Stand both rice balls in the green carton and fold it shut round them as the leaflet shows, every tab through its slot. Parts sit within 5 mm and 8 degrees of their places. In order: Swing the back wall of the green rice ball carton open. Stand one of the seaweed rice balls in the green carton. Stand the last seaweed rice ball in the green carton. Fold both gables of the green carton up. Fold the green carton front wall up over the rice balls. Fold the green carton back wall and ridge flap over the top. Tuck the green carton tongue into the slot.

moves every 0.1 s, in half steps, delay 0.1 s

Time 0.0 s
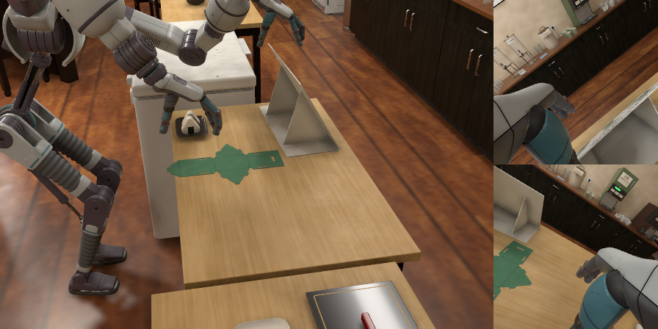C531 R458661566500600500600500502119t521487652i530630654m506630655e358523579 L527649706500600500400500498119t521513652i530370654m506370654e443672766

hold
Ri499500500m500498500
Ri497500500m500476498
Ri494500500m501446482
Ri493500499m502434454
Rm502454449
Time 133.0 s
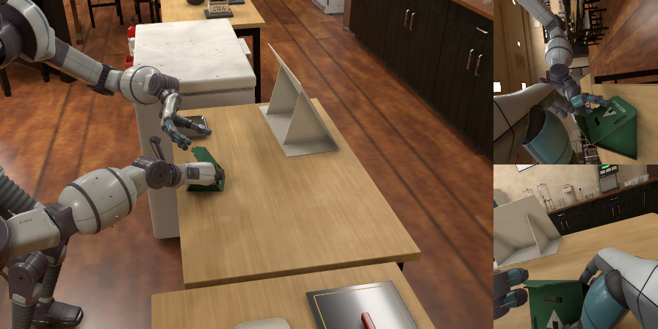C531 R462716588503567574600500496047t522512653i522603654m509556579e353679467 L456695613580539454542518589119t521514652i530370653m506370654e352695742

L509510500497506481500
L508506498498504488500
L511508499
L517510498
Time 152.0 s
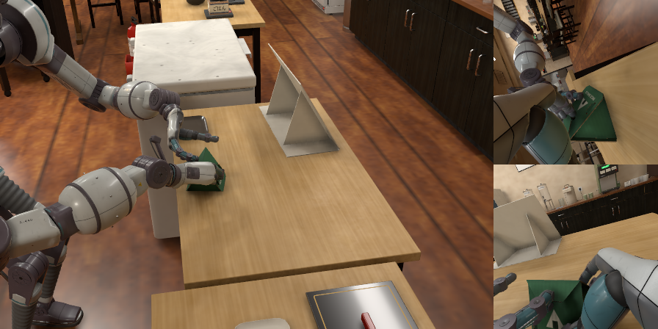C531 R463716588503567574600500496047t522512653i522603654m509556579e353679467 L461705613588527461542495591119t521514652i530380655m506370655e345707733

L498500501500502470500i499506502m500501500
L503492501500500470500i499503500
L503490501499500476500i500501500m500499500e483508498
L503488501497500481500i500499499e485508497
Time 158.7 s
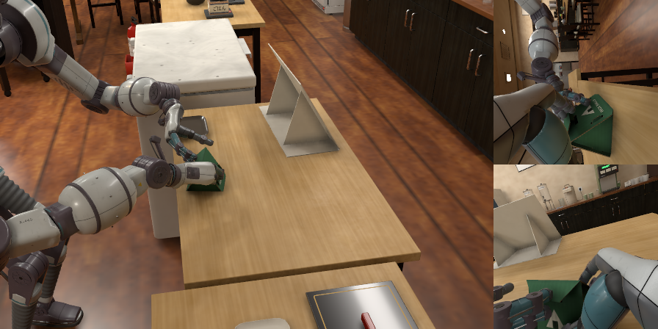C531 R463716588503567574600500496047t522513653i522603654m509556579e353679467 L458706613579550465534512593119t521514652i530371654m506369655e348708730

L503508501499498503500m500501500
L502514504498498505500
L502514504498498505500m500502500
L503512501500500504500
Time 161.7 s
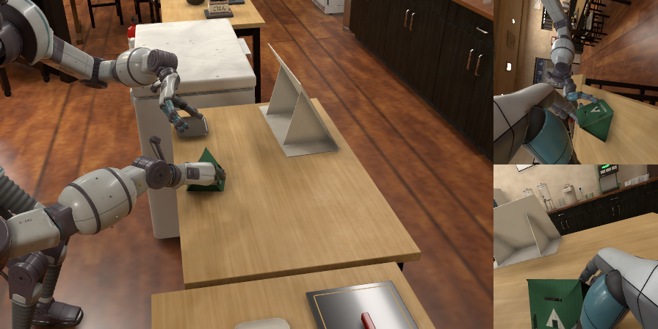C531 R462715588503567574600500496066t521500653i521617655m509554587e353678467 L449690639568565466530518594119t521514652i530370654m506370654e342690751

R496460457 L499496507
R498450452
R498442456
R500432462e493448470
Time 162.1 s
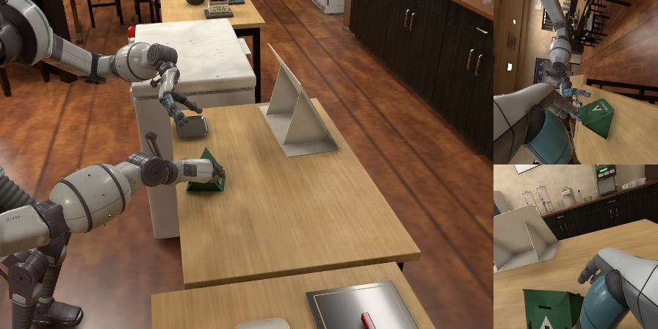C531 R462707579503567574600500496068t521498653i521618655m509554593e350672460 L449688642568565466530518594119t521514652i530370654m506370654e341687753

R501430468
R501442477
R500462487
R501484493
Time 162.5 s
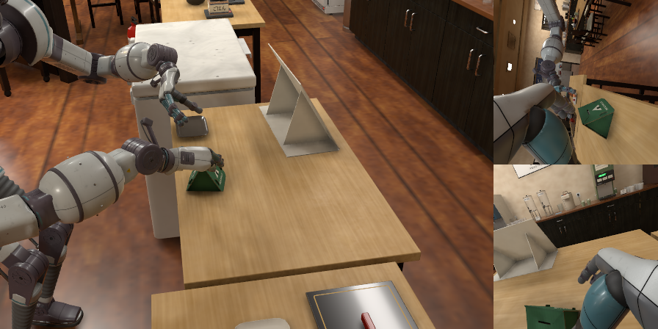C531 R462693572503567574600500496068t521498653i521618655m509554593e348662455 L449688642568565466530518594119t521514652i530370654m506370654e341687753

R501494497
hold
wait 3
L500498500
hold
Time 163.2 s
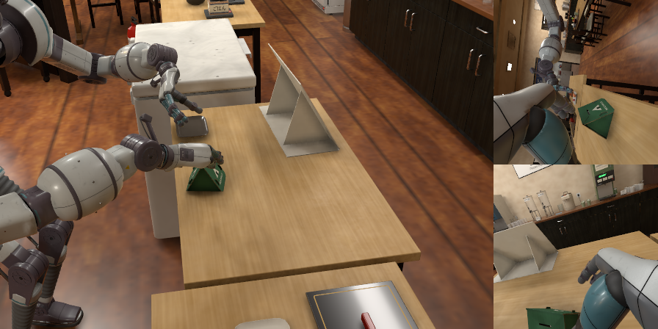C531 R462691571503567574600500496068t521498653i521618655m509554593e348661455 L449688642568565466530518594119t521514652i530370654m506370654e341687753

hold
hold
hold
hold
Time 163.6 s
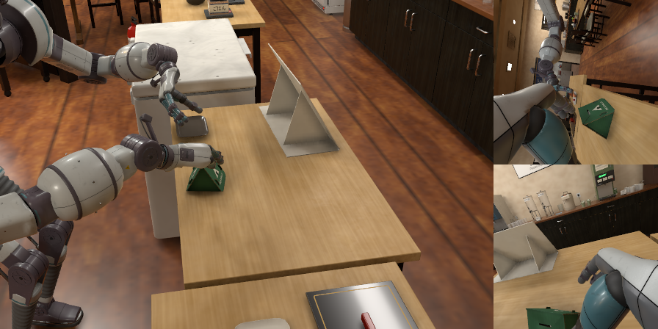C531 R462691571503567574600500496068t521498653i521618655m509554593e348661455 L449688642568565466530518594119t521514652i530370654m506370654e341687753

hold
hold
hold
hold
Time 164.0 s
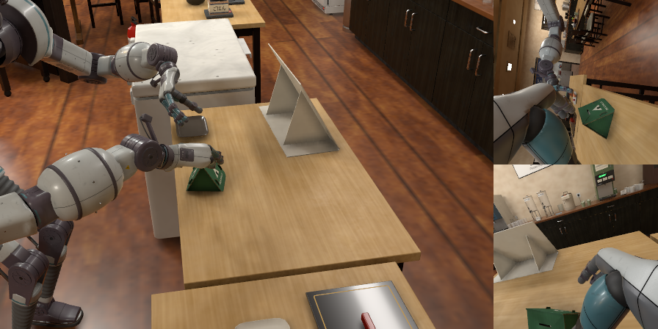C531 R462691571503567574600500496068t521498653i521618655m509554593e348661455 L449688642568565466530518594119t521514652i530370654m506370654e341687753

done
